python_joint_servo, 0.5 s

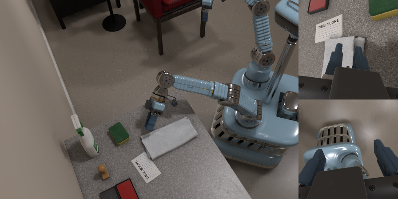R joints -32 13 -10 59 -18 115 16, 424 -202 961, 0 0 -100, 0 -100 0, 94. L joints 11 16 4 51 -69 84 9, 494 593 981, 12 77 -62, 54 -58 -61, 23. Torso joints 254. Camera 166 1154 2188, 26 -48 -84, -94 -34 -10
right.servo_j([-0.558, 0.223, -0.169, 1.026, -0.317, 2.012, 0.271])
right.gripper.move(0.094)
left.servo_j([0.189, 0.284, 0.078, 0.887, -1.197, 1.473, 0.153])
left.gripper.move(0.023)
torso.move(0.254)

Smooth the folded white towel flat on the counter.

left.servo_j([0.211, 0.149, 0.110, 0.994, -1.042, 1.491, 0.106])
